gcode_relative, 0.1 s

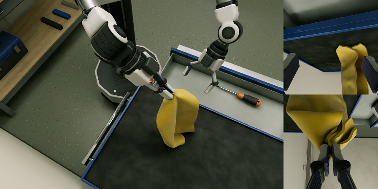R 809 13 1220, 43 56 -71, -79 61 0, 4. L 716 165 1047, 25 -53 -81, 90 44 -1, 96. Camera 1087 -117 1766, -47 9 -88, 28 96 -5

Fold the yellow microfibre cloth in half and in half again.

T1 G91 G1 X-4.6 Y-8.2 Z-9.9 A-1.1 B0.8 C0.5 S0.0
T2 G91 G1 X2.5 Y1.4 Z0.2 A0.0 B0.0 C0.0 S96.0
